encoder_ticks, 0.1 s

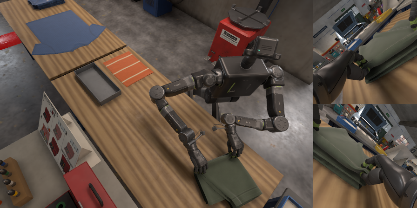R joints 33 76 -40 111 60 -25 17, 516 -328 53, 35 14 -93, 85 36 38, 2, tips 20 42 122, 29 59 126, 4 59 125, -13 53 122, -28 54 109. L joints 74 -6 -92 98 10 -114 100, 451 -115 53, 37 7 -93, -91 -18 -38, 1, tips 21 -45 122, 25 -63 127, 4 -59 125, -13 -53 122, -27 -54 109. Torso joints 230. Base. Camera 776 -684 1095, -58 12 -81, 12 99 6
2429,2918,1590,3316,2728,1760,2239,2,20,42,122,29,59,126,4,59,125,-13,53,122,-28,54,109,2885,1975,999,3168,2166,755,3191,1,21,-45,122,25,-63,127,4,-59,125,-13,-53,122,-27,-54,109,230,0,0,2048

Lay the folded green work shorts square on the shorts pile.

2429,2919,1589,3317,2729,1758,2237,0,20,75,103,19,37,116,5,48,120,-13,52,122,-28,54,109,2884,1975,999,3167,2168,755,3191,0,21,-75,104,19,-35,115,5,-47,120,-13,-52,122,-27,-54,109,230,0,0,2048
